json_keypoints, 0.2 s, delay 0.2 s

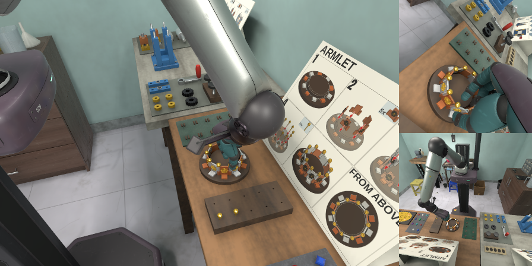R 502 -73 74, 11 2 -99, -13 99 0, 11, tips 16 28 125, 15 65 126, 6 44 74, -10 40 66, -22 39 60. Base. Camera 357 -486 525, 15 75 -64, 97 -24 -7
{"arm": {"points": [488.4, -75.3, 193.7, 503.6, -88.7, 74.4, 499.5, -58.1, 74.4], "thumb": [16.2, 28.5, 124.9], "index": [14.9, 64.8, 125.6], "middle": [6.2, 43.8, 73.8], "ring": [-10.2, 40.1, 66.2], "little": [-21.5, 39.4, 59.8]}, "base": [0.0, 0.0, 0.000]}

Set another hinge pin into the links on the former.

{"arm": {"points": [471.1, -181.6, 185.7, 489.4, -186.7, 66.2, 472.3, -161.4, 66.4], "thumb": [15.1, 28.5, 124.9], "index": [14.9, 65.1, 125.1], "middle": [6.1, 44.0, 73.6], "ring": [-10.3, 40.1, 65.9], "little": [-21.0, 39.4, 59.1]}}
